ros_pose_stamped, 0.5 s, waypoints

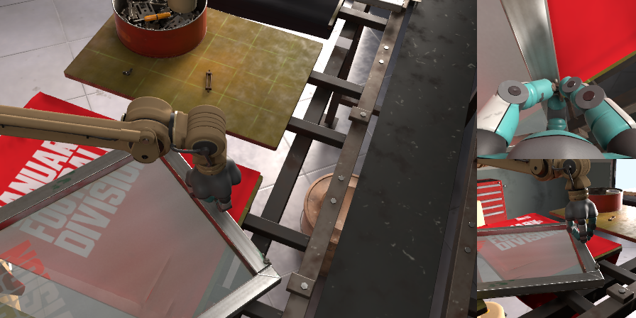R 779 -322 56, 11 -4 -99, 90 -42 11, 11, tips 0 -15 116, 13 7 121, -15 8 119. Camera 542 -850 1001, 27 52 -81, 92 -39 6
pose: {position: {x: 0.7794, y: -0.3223, z: 0.0558}, orientation: {x: 0.841, y: 0.538, z: 0.033, w: 0.046}}
gripper: {position: 0.0105}
thumb: {thumb_x: 0.0000, thumb_y: -0.0152, thumb_z: 0.1164}
index: {index_x: 0.0129, index_y: 0.0074, index_z: 0.1209}
middle: {middle_x: -0.0146, middle_y: 0.0084, middle_z: 0.1195}

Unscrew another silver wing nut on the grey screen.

pose: {position: {x: 0.7791, y: -0.3223, z: 0.0572}, orientation: {x: 0.449, y: 0.892, z: 0.005, w: 0.054}}
gripper: {position: 0.0000}
thumb: {thumb_x: 0.0000, thumb_y: -0.0141, thumb_z: 0.1158}
index: {index_x: 0.0003, index_y: 0.0009, index_z: 0.1118}
middle: {middle_x: -0.0075, middle_y: 0.0064, middle_z: 0.1154}
